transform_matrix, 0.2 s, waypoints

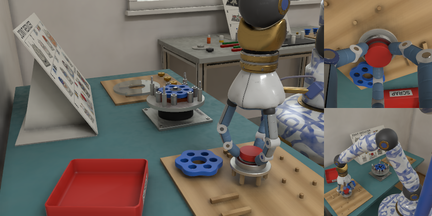R 435 203 68, 1 0 -100, 87 49 0, 35, tips 0 -25 146, 22 13 146, -22 13 146. Base. Camera 758 666 361, -30 -88 -36, -94 33 -3
matrix: -0.493 0.870 0.007 0.435 0.870 0.493 -0.004 0.203 -0.007 0.004 -1.000 0.068; gripper: 0.035; thumb: 0.000 -0.025 0.146; index: 0.022 0.013 0.146; middle: -0.022 0.013 0.146
base: 0.000 0.000 0.000

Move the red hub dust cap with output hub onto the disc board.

matrix: -0.485 0.875 0.008 0.435 0.875 0.485 -0.004 0.204 -0.007 0.005 -1.000 0.059; gripper: 0.038; thumb: 0.000 -0.026 0.146; index: 0.025 0.015 0.146; middle: -0.024 0.014 0.146
